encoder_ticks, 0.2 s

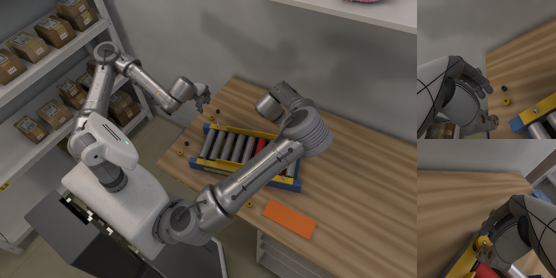R joints 109 50 -119 89 -98 73 -61, 668 -256 96, 0 0 -100, 52 -85 0, 18, tips 16 32 133, 26 67 135, 6 67 135, -11 47 60. L joints 91 55 -82 136 62 -96 118, 560 110 180, 0 0 -100, -95 -31 0, 39, tips 14 -23 134, 26 -77 135, 7 -78 136, -11 -43 71. Torso joints 632. Base. Camera -41 -505 1103, 41 43 -80, 59 -80 -12
3283,2615,693,3058,930,2881,1349,18,16,32,133,26,67,135,6,67,135,-11,47,60,3087,2676,1118,3597,2752,951,3394,39,14,-23,134,26,-77,135,7,-78,136,-11,-43,71,632,0,0,2048

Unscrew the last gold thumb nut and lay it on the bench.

3288,2676,698,3128,842,2764,1197,3,17,60,123,23,53,130,6,53,129,-11,47,60,3087,2676,1117,3597,2751,951,3394,39,14,-23,134,26,-77,135,7,-78,136,-11,-43,71,632,0,0,2048
